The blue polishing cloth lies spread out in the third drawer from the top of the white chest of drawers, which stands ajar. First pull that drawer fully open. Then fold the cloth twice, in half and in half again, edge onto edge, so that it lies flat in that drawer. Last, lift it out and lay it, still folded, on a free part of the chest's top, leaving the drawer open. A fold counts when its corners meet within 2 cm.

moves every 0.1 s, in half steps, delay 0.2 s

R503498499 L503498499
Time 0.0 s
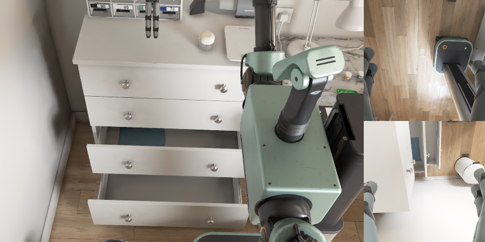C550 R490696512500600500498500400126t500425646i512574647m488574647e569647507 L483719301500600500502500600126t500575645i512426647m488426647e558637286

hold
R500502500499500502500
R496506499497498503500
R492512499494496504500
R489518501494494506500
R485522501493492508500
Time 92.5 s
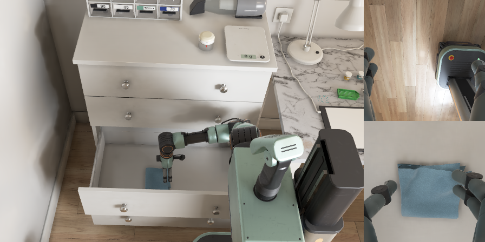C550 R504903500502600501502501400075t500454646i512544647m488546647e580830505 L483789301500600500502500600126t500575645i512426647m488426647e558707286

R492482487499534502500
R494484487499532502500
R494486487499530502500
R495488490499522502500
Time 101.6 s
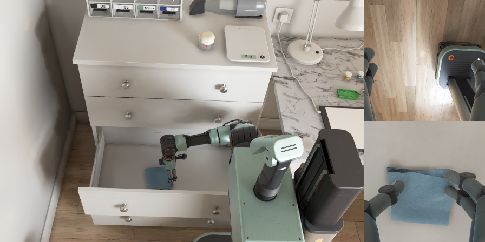C550 R507906500503600504533502406054t500464645i512535646m488535646e582831504 L483789301500600500502500600126t500575645i512426647m488426647e558707286

R506506502500472500500
R504508501500482500500
R504510501500490500500
R504514499
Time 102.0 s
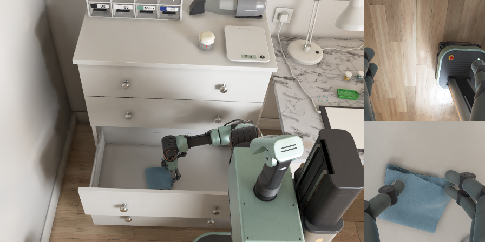C550 R509908501503600504555502416054t500464645i512535646m488535646e584831504 L483789301500600500502500600126t500575645i512426647m488426647e558707286

R504520499
R502520501
R500516500
R500508500
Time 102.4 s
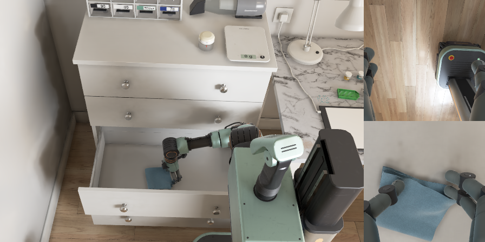C550 R509912501503600504556502417054t500464645i512535646m488535646e584833501 L483789301500600500502500600126t500575645i512426647m488426647e558707286

R500502500t500497500i500503500m500503500
R501502503500504500500t500496500
R501502504500508500500t500493500i500504500m500506500
R500502506500510500500t500494501m500506501
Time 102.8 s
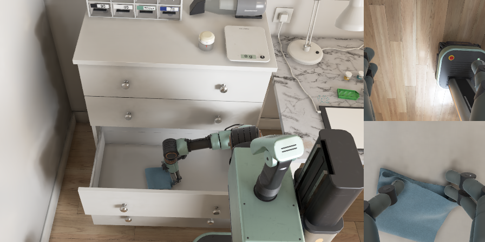C550 R509913501503600504555502417057t500463645i512537646m488536646e584834501 L483789301500600500502500600126t500575645i512426647m488426647e558707286

R502500507500510500500t500492501i500505501m500508501
R502502507500508500500t500493501m500508501
R502502507500508500500t500492500i500505500m500509500
R502502507500508500500m500509500
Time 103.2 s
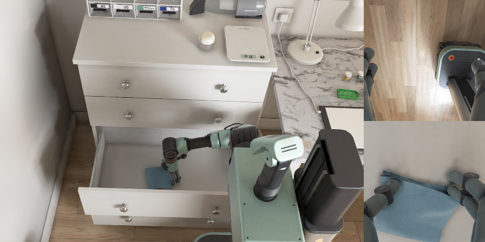C550 R509913502503600504550502414068t500456646i512541647m488541647e583833501 L483789301500600500502500600126t500575645i512426647m488426647e558707286

R503502505501506498500
R503502503501504498500
Rt500501500i500499500m500500501
Rt500506500i500496500m500495500
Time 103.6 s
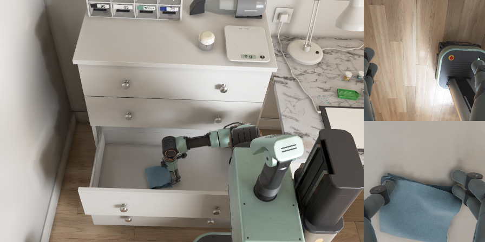C550 R509913503504600503546501411078t500451646i512544647m488547646e583833502 L483789301500600500502500600126t500575645i512426647m488426647e558707286

Rt500511500i500492500m500491500
Rt500512500i500492500m500490500
Rt500509499i500493499m500491500
Rt500507499i500493499m500491500
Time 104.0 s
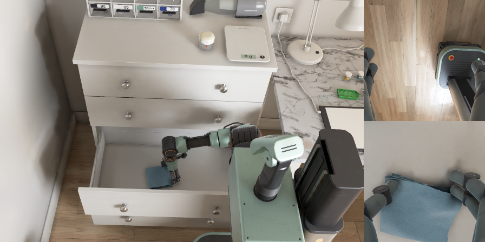C550 R509913503504600503546501411064t500459646i512538647m488541646e583833502 L483789301500600500502500600126t500575645i512426647m488426647e558707286

Ri500494500m500493500
Rt500503500m500494500
Rt500502500i500497500
Rm500497500
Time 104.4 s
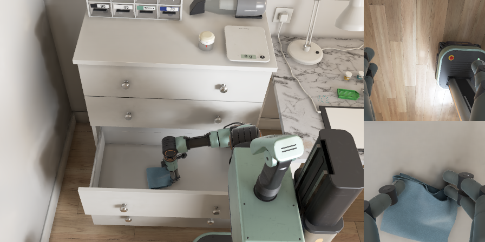C550 R509913503504600503546501411051t500466645i512532646m488534646e583833502 L483789301500600500502500600126t500575645i512426647m488426647e558707286

hold
R502500501498500499500
R502498501496500499500
R502498501494500498500t500500501
R502496501492500497500
R502496501492500497500
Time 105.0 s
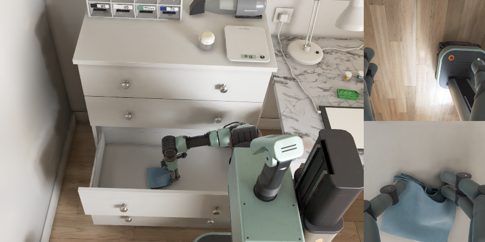C550 R509913503505600501546499411047t500467645i512530646m488531646e582832503 L483789301500600500502500600126t500575645i512426647m488426647e558707286

hold
R500500500
hold
hold
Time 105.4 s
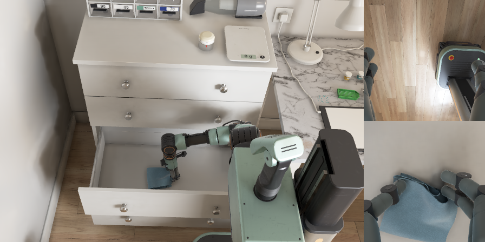C550 R509913503506600498546495411047t500467646i512530646m488531646e581831504 L483789301500600500502500600126t500575645i512426647m488426647e558707286

R500498500496502499500
R500498500492502497500
R501498503491500497500
R502498501490500499500
R500498500
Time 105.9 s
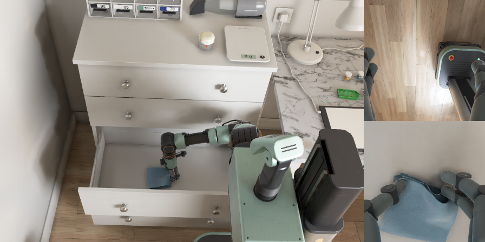C550 R509912503507600494545492411047t500467646i512530646m488531646e580831505 L483789301500600500502500600126t500575645i512426647m488426647e558707286

hold
hold
hold
hold
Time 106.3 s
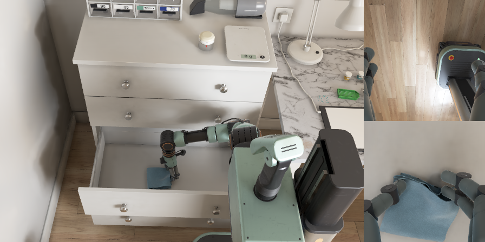C550 R509912504507599491545489412047t500467646i512530646m488531646e580830505 L483789301500600500502500600126t500575645i512426647m488426647e558707286

hold
R503486499
R503472499i500500501m500500501
R501466490502502501500t500496500i500504501m500504501
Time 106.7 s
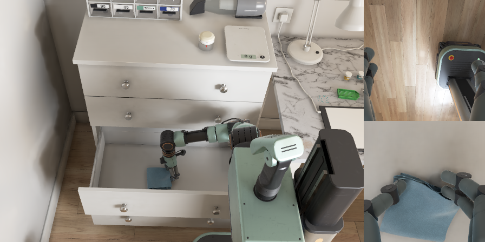C550 R509912504508599491545489412047t500467646i512530646m488531646e580830505 L483789301500600500502500600126t500575645i512426647m488426647e558707286

R501468479505506504500t500489500i500512501m500511501
R503472467508510507500t500486500i500517500m500515500
R503478461509512510500t500488500m500513500
R501484465510512508500
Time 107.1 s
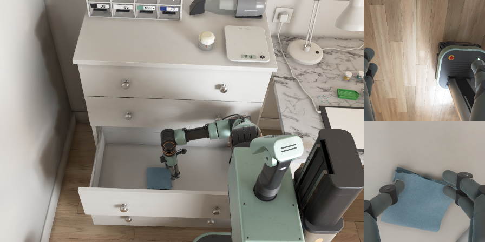C550 R509905501506600494543492410060t500460646i512537647m488538647e583826509 L483789301500600500502500600126t500575645i512426647m488426647e558707286

R500488475506508506500
R501494485503504503500
hold
hold
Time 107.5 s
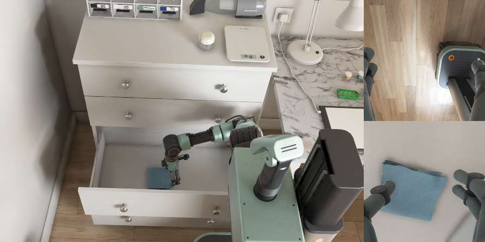C550 R509902494500600499537500407079t500451646i512547647m488547647e586827507 L483789301500600500502500600126t500575645i512426647m488426647e558707286

hold
R500498500500506500500t500503500i500499500m500499500
R498498499500514500500t500507500i500496500m500496500
R494498500500522500500t500503500i500499500m500499500
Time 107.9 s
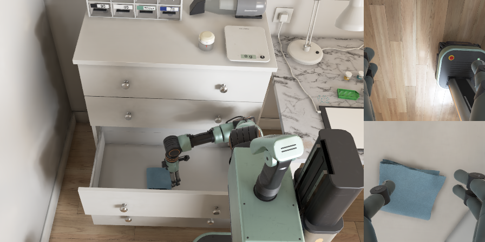C550 R509902494500600500536500407080t500451646i512547647m488548647e586827507 L483789301500600500502500600126t500575645i512426647m488426647e558707286

R492498499500530500500t500505500i500496500m500496500
R492498497500536500500t500497500i500501500m500501500
R491500497500538500500m500501500
R488500498500536500500
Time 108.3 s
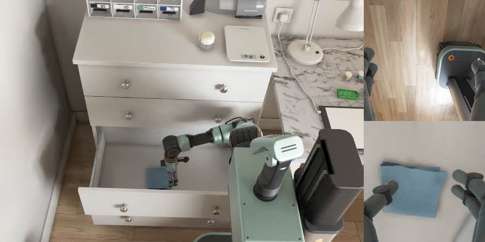C550 R508902494500600500518500402071t500456646i512544647m488545647e585829505 L483789301500600500502500600126t500575645i512426647m488426647e558707286

R490498499500536500500
R491498497500538500500
R491498497500538500500
R492498499502536501500
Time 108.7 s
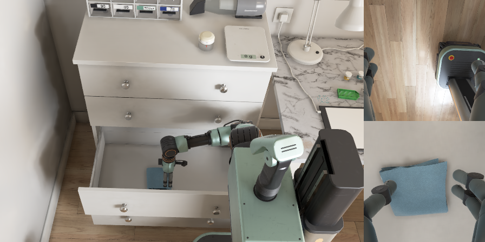C550 R505902493500600500494500400076t500453646i512546647m488546647e583831504 L483789301500600500502500600126t500575645i512426647m488426647e558707286

R490498499502536501500
R491498497499536502500
R491498497499536502500
R490498499500536500500
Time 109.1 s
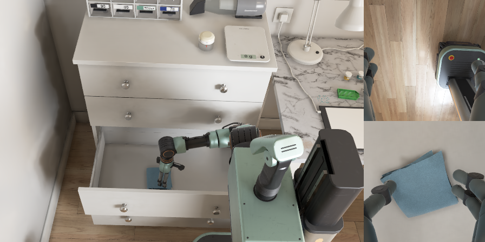C550 R503902493500600500466500406076t500453646i512546647m488546647e581833502 L483789301500600500502500600126t500575645i512426647m488426647e558707286

R490498499500536500500
R491498497500536500500
R492500497500536500500
R490498499500536500500
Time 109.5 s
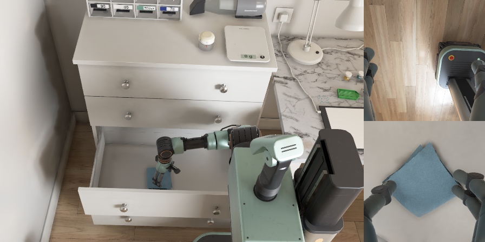C550 R501902492499600500441500419076t500453646i512546647m488546647e580835500 L483789301500600500502500600126t500575645i512426647m488426647e558707286

R490498499500536500500
R491498497500536500500
R491498497500538500500
R490498499500538500500
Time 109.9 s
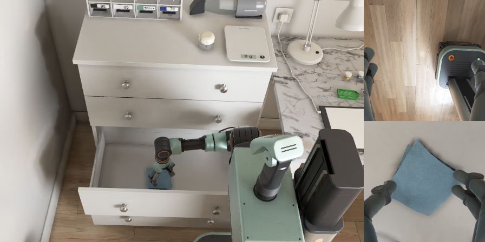C550 R498902492500600500420500440076t500453646i512546647m488546647e577837497 L483789301500600500502500600126t500575645i512426647m488426647e558707286

R490498499500536500500
R491498497500536500500
R491498497499536502500
R490498499500534500500
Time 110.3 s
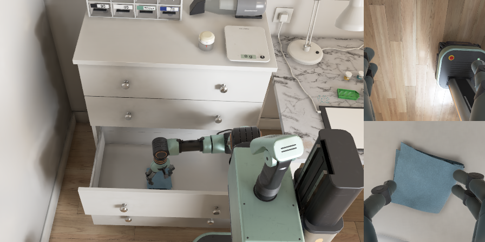C550 R496902491500600500406500465076t500453646i512546647m488546647e575839495 L483789301500600500502500600126t500575645i512426647m488426647e558707286

R492498499500530500500
R494500498500522500500
R497498497502514501500
R500498500
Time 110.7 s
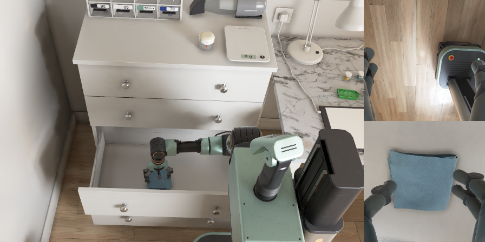C550 R494902491500600500401500489076t500453646i512546647m488546647e573840494 L483789301500600500502500600126t500575645i512426647m488426647e558707286

hold
hold
hold
R509504499499494497500
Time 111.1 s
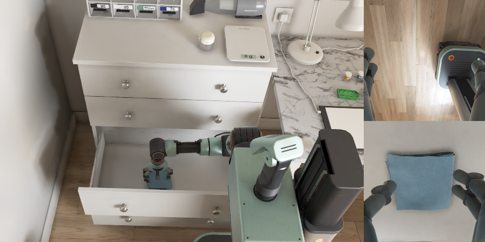C550 R494902491500600501400500493076t500453646i512546647m488546647e573840494 L483789301500600500502500600126t500575645i512426647m488426647e558707286

R517510499500490494500
R521516501501488490500
R519518500501488490500
R510520497500496494500
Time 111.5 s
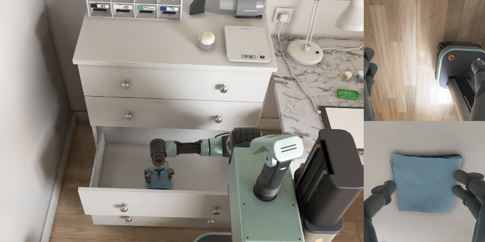C550 R497905491504600501401505487076t500453646i512546647m488546647e573841493 L483789301500600500502500600126t500575645i512426647m488426647e558707286

R500520494501506498500
R496514494500510500500
R495508496500510500500
R495506496500508500500
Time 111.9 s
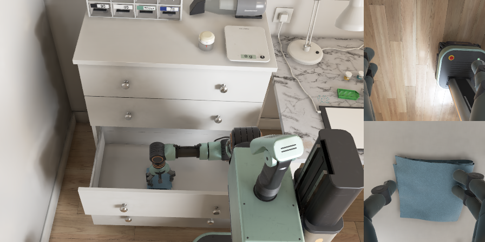C550 R498909490507600501401508487076t500453646i512546647m488546647e572842490 L483789301500600500502500600126t500575645i512426647m488426647e558707286

R493506496500508500500
R493502496500508500500
R496500494500508500500
R496498494502508501500
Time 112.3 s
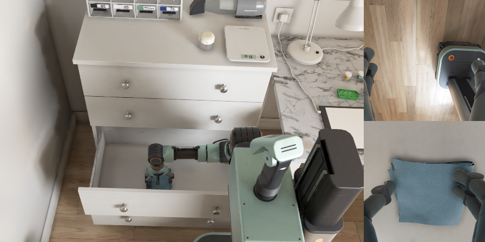C550 R496910489508600500400508495076t500453646i512546647m488546647e570844487 L483789301500600500502500600126t500575645i512426647m488426647e558707286

R495498496501508503500
hold
R500500500500502500500
hold
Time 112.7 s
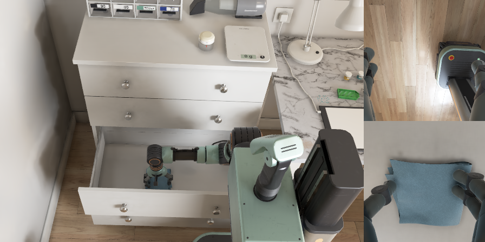C550 R495910488507600501400507500076t500453646i512546647m488546647e570844486 L483789301500600500502500600126t500575645i512426647m488426647e558707286

hold
R499498497500502500500
R495498496500506500500
R495498496500508500500
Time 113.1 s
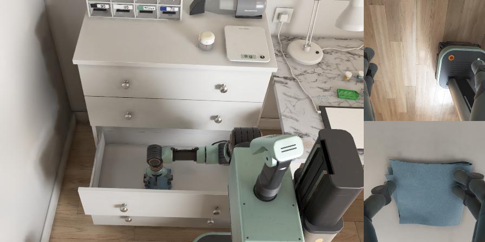C550 R495910488507600501400507500076t500453646i512546647m488546647e570845486 L483789301500600500502500600126t500575645i512426647m488426647e558707286

R495498496500506500500
R495498496500506500500
R494498498500506500500
R498498499500504500500
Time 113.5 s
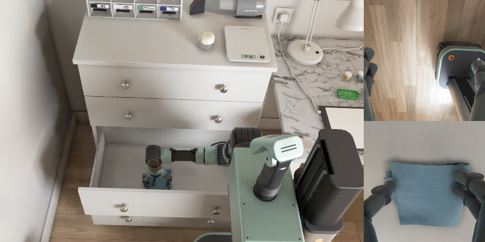C550 R493910487508600500400508506076t500453646i512546647m488546647e568845485 L483789301500600500502500600126t500575645i512426647m488426647e558707286

hold
hold
R505500504499496502500
R509500505499490502500
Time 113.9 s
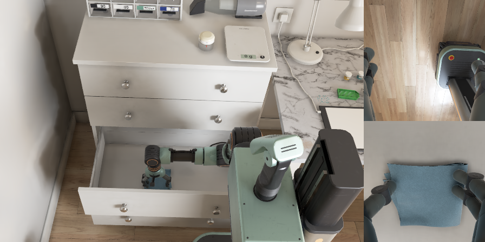C550 R493910487508600500401508508076t500453646i512546647m488546647e568845484 L483789301500600500502500600126t500575645i512426647m488426647e558707286

R511498506500488500500
R511498506500488500500
R510500508500488500500
R510500508500488500500
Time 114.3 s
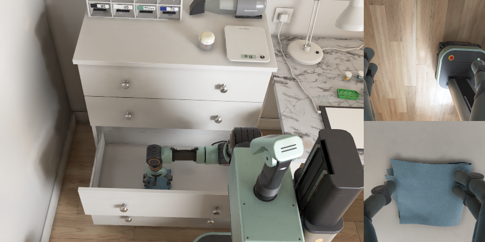C550 R495910488507600501400507500076t500453646i512546647m488546647e570844486 L483789301500600500502500600126t500575645i512426647m488426647e558707286

R510500508500488500500
R511498506500488500500
R509498505500488500500
R509498505500490500500
